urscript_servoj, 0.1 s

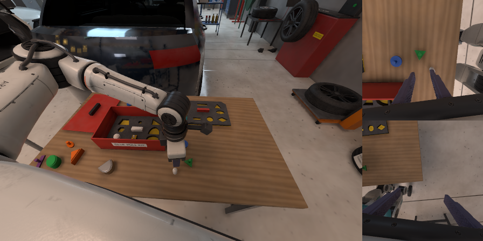R joints -7 114 33 110 -58 104 -148, 336 -381 333, 0 0 -100, 0 -100 0, 128. L joints 93 32 -104 124 85 -80 25, 331 101 70, 0 2 -100, -92 -38 -1, 44. Torso joints 375. Base. Head 17 49. Camera 144 23 520, 62 19 -76, 30 -96 0
servoj([-0.1228, 1.9840, 0.5803, 1.9193, -1.0175, 1.8099, -2.5774]) # right
rq_move(0) # right
servoj([1.6250, 0.5633, -1.8090, 2.1725, 1.4890, -1.3946, 0.4358]) # left
rq_move(168) # left
set_torso([0.375])
set_base([0.000, 0.000, 0.0000])
set_head([0.2998, 0.8598])

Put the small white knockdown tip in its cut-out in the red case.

servoj([-0.1236, 1.9849, 0.5805, 1.9179, -1.0177, 1.8096, -2.5786]) # right
servoj([1.6167, 0.5597, -1.8335, 2.2551, 1.4534, -1.3642, 0.6742]) # left
set_base([0.000, 0.000, 0.0001])
set_head([0.2977, 0.8598])
